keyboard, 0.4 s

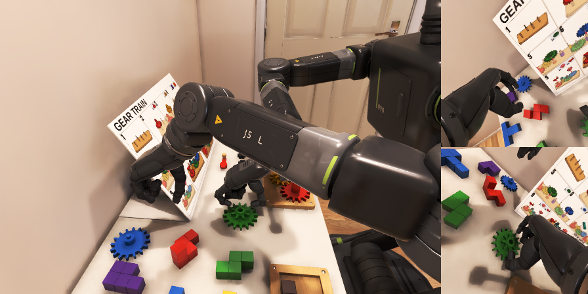R 32 452 478, 0 100 0, -100 0 9, 29, tips 16 16 107, 16 77 108, 6 44 74, -10 40 66, -21 39 60. L -125 333 389, 0 100 0, 97 0 -23, 34, tips 15 -22 124, 24 -72 125, 7 -72 125, -10 -40 66, -22 -39 59. Base. Camera 1235, -2 50 86, 100 4 0

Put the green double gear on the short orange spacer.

R> a2 f24 s1 x1 L> x1
